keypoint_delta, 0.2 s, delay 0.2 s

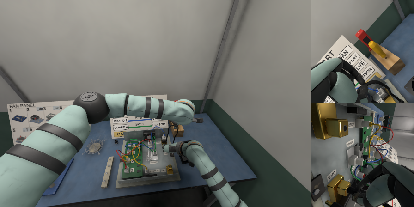R 66 563 371, -8 66 74, -99 -1 -10, 4, tips 12 28 104, 13 51 106, 6 38 52. L 99 409 383, 1 100 0, 12 0 -99, 0, tips 15 -32 91, 16 -46 92, 5 -37 53. Base. Camera 643, 0 57 82, 100 0 0

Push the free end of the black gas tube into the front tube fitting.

R515484482506499500494499499t501497500i499502499m500499506 L506499499500500501500500501t501493496i501507496m500500500 B500500500
